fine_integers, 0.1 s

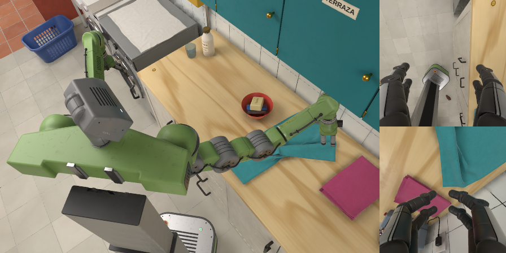R 419 -743 198, -2 -23 -97, 100 -7 0, 23, tips 18 -19 147, 18 19 146, -18 20 146, -18 -20 146. L 605 313 314, 0 0 -100, 60 -80 0, 126, tips 18 74 147, 18 -74 147, -18 -74 147, -18 74 147. Camera -333 -422 1395, 52 21 -83, 18 -97 -14
41872,-74335,19796,21749,20232,-2574,2252,1819,-1903,14660,1842,1948,14631,-1842,1950,14633,-1842,-1954,14627,60514,31338,31431,29779,9971,-12,12610,1842,7401,14657,1842,-7408,14654,-1842,-7408,14653,-1842,7409,14653

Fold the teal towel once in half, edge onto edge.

42749,-76913,19954,21816,19604,-3223,2277,1819,-1906,14665,1842,1978,14640,-1842,1974,14641,-1842,-1983,14636,60532,31347,31421,29768,9968,-19,12610,1842,7402,14657,1842,-7410,14653,-1842,-7409,14653,-1842,7410,14653
